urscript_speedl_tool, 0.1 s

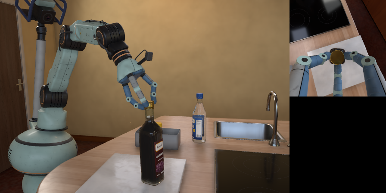R 0 141 744, 44 85 -30, -83 26 -49, 27, tips 0 -25 146, 20 11 147, -13 8 145. Camera 1320, 0 16 99, 100 2 0

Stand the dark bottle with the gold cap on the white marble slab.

speedl(in_tool([0.000, 0.000, 0.000, 0.00, 0.00, 0.00]), a=5)
rq_move(198)
set_thumb([0.000, -0.025, 0.003])
set_index([0.022, 0.014, 0.002])
set_middle([-0.024, 0.011, 0.002])
